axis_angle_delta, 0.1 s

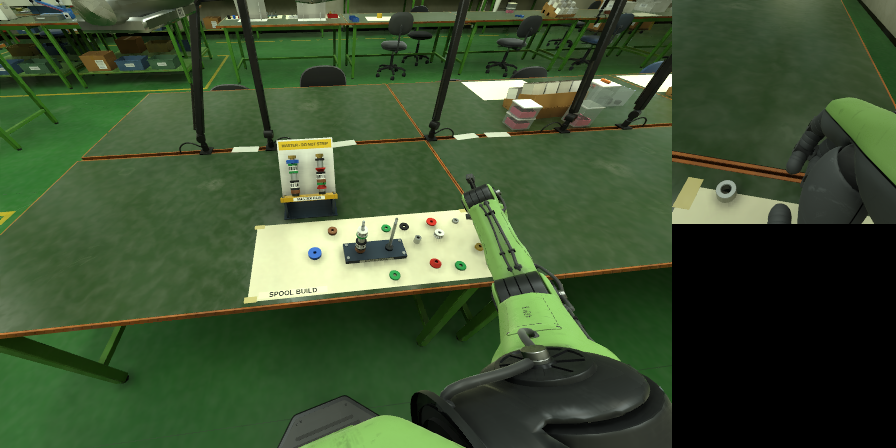R 512 -662 64, 41 -16 -90, -36 -93 0, 17, tips 17 24 107, 17 69 108, 6 43 74, -10 40 66. Base. Head -18 48. Camera 125 -25 663, 64 -21 -74, -31 -95 0

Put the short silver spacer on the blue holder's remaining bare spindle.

position: 3.0 2.2 -1.7; rotation: 0.01 0.01 1.00 8.7; gripper: 1.7; thumb: 0.0 0.0 -0.1; index: 0.0 0.0 0.0; middle: 0.0 0.0 0.0; ring: 0.0 -0.1 -0.1
base: 0.0 0.0 0.0
head: 0.1 -0.1
